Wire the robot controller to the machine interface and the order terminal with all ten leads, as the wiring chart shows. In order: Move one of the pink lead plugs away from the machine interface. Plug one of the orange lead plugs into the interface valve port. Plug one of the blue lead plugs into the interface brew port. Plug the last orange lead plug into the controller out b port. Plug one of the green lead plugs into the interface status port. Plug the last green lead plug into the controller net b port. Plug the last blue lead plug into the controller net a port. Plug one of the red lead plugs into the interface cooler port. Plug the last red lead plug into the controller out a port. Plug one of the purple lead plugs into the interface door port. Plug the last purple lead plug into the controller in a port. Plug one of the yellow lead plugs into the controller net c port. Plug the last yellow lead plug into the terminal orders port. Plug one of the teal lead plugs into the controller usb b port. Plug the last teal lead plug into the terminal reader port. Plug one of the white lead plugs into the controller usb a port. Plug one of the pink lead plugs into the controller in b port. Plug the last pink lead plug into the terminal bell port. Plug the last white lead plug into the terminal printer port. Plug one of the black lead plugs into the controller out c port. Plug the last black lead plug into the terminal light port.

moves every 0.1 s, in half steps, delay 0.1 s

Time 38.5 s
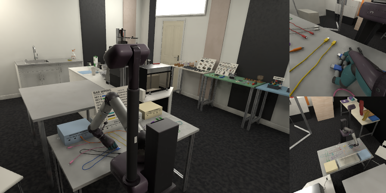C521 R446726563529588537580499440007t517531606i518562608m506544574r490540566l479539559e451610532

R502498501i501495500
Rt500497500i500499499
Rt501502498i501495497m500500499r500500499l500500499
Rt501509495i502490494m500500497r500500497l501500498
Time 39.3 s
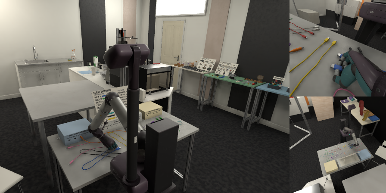C521 R446725563528588537580499440004t518533606i518560608m506544570r490540562l479539556e451609532

Ri501495497m500500497r500500497l500500498
R503496499m500500497r500500497l500500498
R503494499
R503486499t500503498m500500497r500501498l500501498
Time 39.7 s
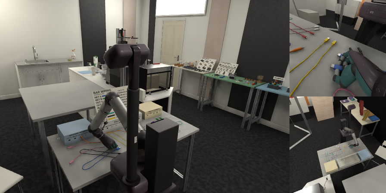C521 R446725563528588537580499440004t518533606i519560608m506544566r491540559l479540553e451609532

R502478501
R504472502
R504470502m500501498r499501499l500501499
R503474499
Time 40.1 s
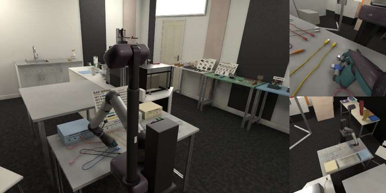C521 R446721563528588537580500440004t518533606i519560608m506544564r490541557l479541552e452606531

R501480498
Rr500501499l500501499
R502494501
hold
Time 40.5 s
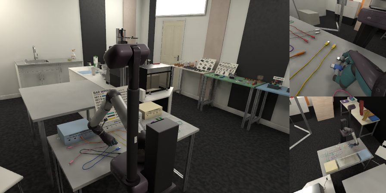C521 R446718563528588537580499440005t518533606i519560608m506545563r490542556l478542551e453605531

hold
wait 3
R489496495506496496500
R471494491512490492500
R442490487518480489500
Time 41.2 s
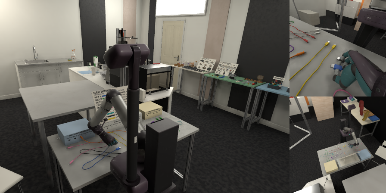C521 R445718563529587539581500441005t518533606i519560608m506545563r490542556l478542551e451605529

R420486483522470486500
R396484476523456489500e426522431
R383484472520444490500
R378482472516436494500
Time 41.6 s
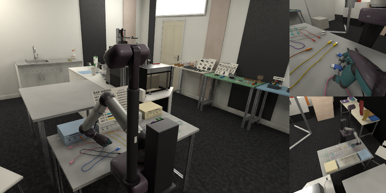C521 R429715560525579556591500459005t518533606i519560608m506545563r490542556l478542551e439608518

R379482475511434496500r500501500
R380484478506432501500t500505497i501493496
R379484479502430501500t500506497i501491496
R383486481500430500500t500508496i501490495
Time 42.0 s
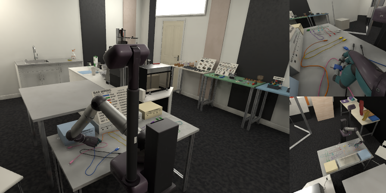C521 R406713556501575566600499499004t518533606i519560608m506545563r490543556l478542551e433609508

R387488483498430499500t501509495i502489494
R391492492495432497500t501511494i503488493
R396496505488436497500i503487492e495500491
R417508523478452490500t501514493i502484492e500512515
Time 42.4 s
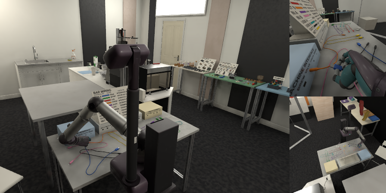C521 R384711553475577559591498541004t518533606i520560608m506545563r490543556l478542551e431608503

R441518537472468485500
R467520538474484486500
R482516529479492488500
Rt501513493i500486491
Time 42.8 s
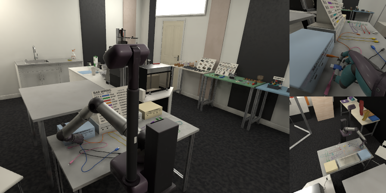C521 R373715558473587542582499557004t518533606i522559609m506545563r490543556l478542551e431613509

Rt501509495i499490494r499501499
Rt501506497i500492496
hold
R504498502
